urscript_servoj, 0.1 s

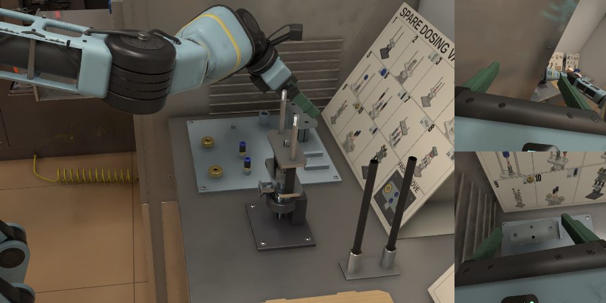R joints 95 26 -89 72 -140 59 67, 715 -186 101, 68 -7 -73, -10 -100 1, 110. L joints 65 117 -4 142 -40 17 1, 332 211 546, 70 -70 -14, -70 -71 7, 110. Torso joints 466. Base. Camera 210 -1063 646, 30 77 -56, 93 -35 2
servoj([1.6547, 0.4566, -1.5541, 1.2647, -2.4493, 1.0258, 1.1634]) # right
rq_move(0) # right
servoj([1.1279, 2.0409, -0.0726, 2.4824, -0.6984, 0.3015, 0.0171]) # left
rq_move(0) # left
set_torso([0.466])
set_base([0.000, 0.000, 0.0000])

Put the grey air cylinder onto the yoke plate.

servoj([1.6391, 0.4485, -1.5595, 1.2511, -2.4723, 1.0200, 1.1794]) # right
set_base([0.000, 0.000, 0.0002])
